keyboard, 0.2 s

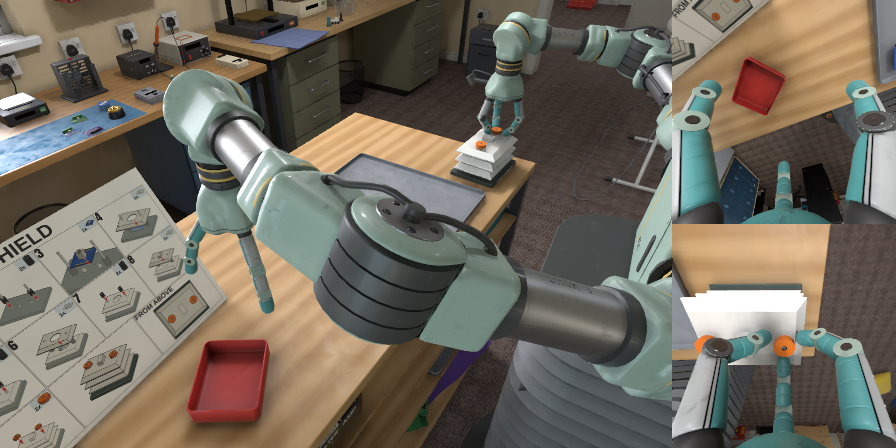R 400 550 1066, 0 100 0, 94 0 34, 34, tips 0 -25 147, 21 13 146, -22 12 147. L -150 435 456, 0 100 0, 54 0 84, 142, tips 0 82 147, 71 -41 147, -71 -41 147. Base. Camera 655, -3 62 78, 100 5 0

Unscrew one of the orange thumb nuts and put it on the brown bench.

R> s1 e25
